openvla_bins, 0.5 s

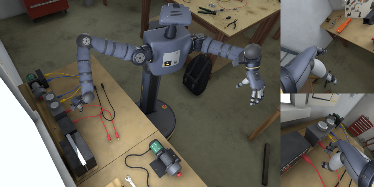R -415 104 1334, -11 66 74, -79 -51 34, 34, tips 15 22 125, 24 71 126, 7 71 125, -10 41 66, -21 39 60. L 539 5 1027, -5 61 79, -36 -75 56, 96, tips 15 12 123, 21 -106 124, 4 -106 125, -13 -107 122, -28 -104 102. Base. Camera 1248, 5 -61 -79

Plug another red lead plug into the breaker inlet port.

183 156 110 135 87 71 91 128 128 128 128 128 128 128 128 128 128 128 128 128 128 128 128 128 128 128 128 128 255 128 128 128 128 128 128 128 128 128 128 128 128 128 128 128 128 128 128
